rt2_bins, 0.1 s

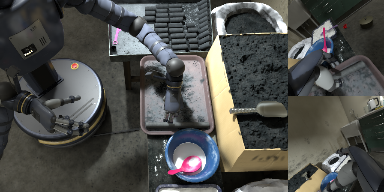R 496 -63 433, 47 81 -35, 88 -42 22, 96, tips 15 -12 123, 24 105 124, 6 106 125, -10 40 66, -21 39 60. L 598 240 100, -3 -8 -100, -74 67 -3, 38, tips 15 -20 124, 24 -73 125, 6 -73 125, -10 -40 66, -21 -39 60. Camera 837 -159 1115, -32 34 -88, 71 70 1

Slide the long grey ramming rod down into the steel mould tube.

0 128 128 128 128 128 128 0 128 128 128 128 128 128 128 128 128 128 128 128 128 128 128 129 125 121 134 126 125 154 128 128 128 128 128 128 128 128 128 128 128 128 128 128 128
